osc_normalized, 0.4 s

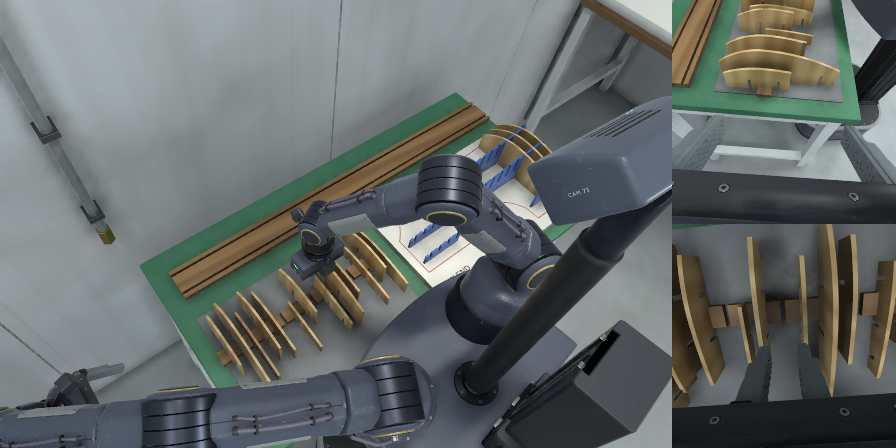R 379 63 129, 1 0 -100, -11 -99 0, 23. L 395 511 210, -9 -76 -64, -99 11 0, 110. Base. Camera -22 465 1191, 37 -42 -83, -69 -72 5

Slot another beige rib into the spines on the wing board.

[0.036, 0.566, -0.008, -0.010, 0.005, -0.001, 0.52, 0.000, 0.000, 0.000, 0.000, 0.000, 0.000, -1.00, 0.000, 0.000, 0.000]
